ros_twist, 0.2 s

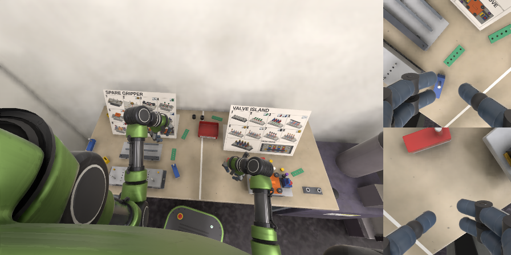R 383 -111 127, 0 0 -100, -37 -93 0, 24, tips 0 -21 145, 12 19 146, -12 20 146. L 434 259 244, 0 0 -100, 75 -66 0, 24, tips 0 21 146, 12 -19 146, -12 -20 147. Base. Head 16 59. Camera 97 15 974, 49 14 -86, 28 -96 0

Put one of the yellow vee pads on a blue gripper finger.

right_twist: {linear: {x: 0.001, y: 0.000, z: 0.000}, angular: {x: 0.00, y: 0.00, z: 0.00}}
right_gripper: {position: 0.024}
right_thumb: {thumb_x: 0.000, thumb_y: 0.000, thumb_z: 0.000}
right_index: {index_x: 0.000, index_y: 0.000, index_z: 0.000}
right_middle: {middle_x: 0.000, middle_y: 0.000, middle_z: 0.000}
left_twist: {linear: {x: 0.001, y: 0.000, z: 0.000}, angular: {x: -0.01, y: 0.01, z: 0.00}}
left_gripper: {position: 0.024}
left_thumb: {thumb_x: 0.000, thumb_y: 0.000, thumb_z: 0.000}
left_index: {index_x: 0.000, index_y: 0.000, index_z: 0.000}
left_middle: {middle_x: 0.000, middle_y: 0.000, middle_z: 0.000}
cmd_vel: {linear: {x: 0.098, y: 0.248}, angular: {z: 0.17}}
head: {pan: 0.00, tilt: 0.00}
